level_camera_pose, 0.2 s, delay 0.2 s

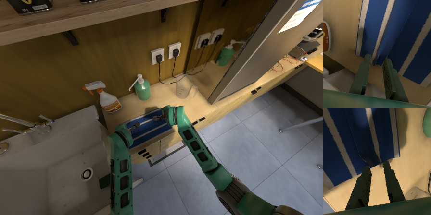R 16 650 295, -22 89 40, -41 -46 79, 26. L -213 649 188, -21 89 40, 42 46 -79, 26. Base. Camera 685, 0 88 48, 100 0 0
R504662324478589540459454579026 L447662297479589540542546421026 B500500500

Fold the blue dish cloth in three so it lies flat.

R511659312492599514454484587026 L452659283492599514546516413026
